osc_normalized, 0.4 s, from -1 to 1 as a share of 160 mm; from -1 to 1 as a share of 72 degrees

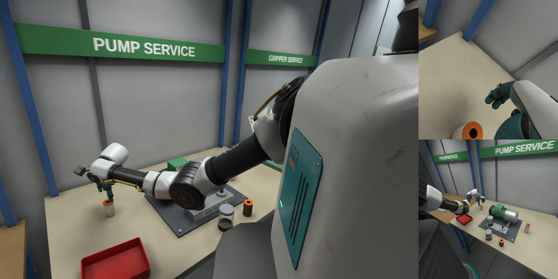R 615 -437 97, 0 0 -100, 79 -61 0, 75, tips 15 2 125, 23 92 125, 6 92 126, -10 40 66, -22 39 60. Base. Camera 134 173 593, 12 -93 -35, -99 -15 4

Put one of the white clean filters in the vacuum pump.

[-0.004, 0.003, -0.069, 0.000, 0.000, 0.000, -0.46, 0.000, 0.028, 0.000, 0.000, -0.037, 0.000, 0.000, -0.032, 0.002, 0.000, 0.000, 0.000, 0.000, 0.000, 0.000, 0.000, 0.000, 0.000]
